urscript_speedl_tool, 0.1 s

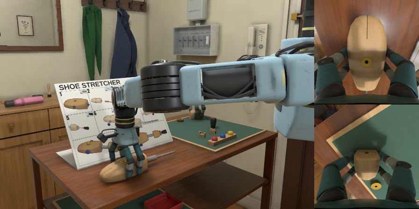R 211 352 1422, 0 100 0, 26 0 -97, 47, tips 19 -31 131, 19 32 131, -19 30 131, -19 -30 131. L -98 366 787, 0 100 -1, -63 1 77, 72, tips 18 44 131, 19 -44 131, -19 -43 131, -19 42 131. Base. Camera 387, 0 21 98, 100 0 0

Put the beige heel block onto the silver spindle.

speedl(in_tool([0.000, 0.000, 0.000, 0.00, 0.00, 0.00]), a=5) # right
rq_move(181) # right
set_thumb([0.000, 0.000, 0.000]) # right
set_index([0.000, 0.000, 0.000]) # right
set_middle([0.000, 0.000, 0.000]) # right
set_ring([0.000, 0.000, 0.000]) # right
speedl(in_tool([0.000, 0.000, 0.000, 0.00, 0.00, 0.00]), a=5) # left
rq_move(124) # left
set_thumb([0.000, 0.000, 0.000]) # left
set_index([0.000, 0.000, 0.000]) # left
set_middle([0.000, 0.000, 0.000]) # left
set_ring([0.000, 0.000, 0.000]) # left
set_base([0.000, 0.000, 0.00])
